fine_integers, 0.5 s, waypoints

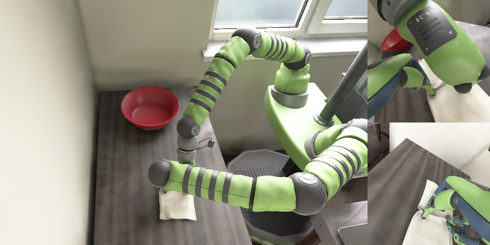R 640 216 826, -1 -8 -100, 18 98 -8, 0, tips 16 28 146, 15 43 144, 6 34 77. L 718 201 826, 2 8 -100, 17 98 8, 0, tips 16 -29 146, 15 -43 143, 6 -35 78. Camera 802 678 1703, -18 -66 -73, -98 18 7
63973,21606,82640,-2881,-31205,1234,0,1566,2829,14630,1507,4298,14364,642,3439,7739,71809,20114,82639,2732,31126,1272,0,1590,-2937,14625,1525,-4256,14285,649,-3481,7789

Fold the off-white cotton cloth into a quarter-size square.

63962,21558,82324,-2877,-31194,1221,20,1597,4870,14448,1833,2596,13467,640,3442,7326,71811,20054,82826,2878,31168,1138,1220,1485,-1912,14659,1494,-6281,14401,635,-3372,8040
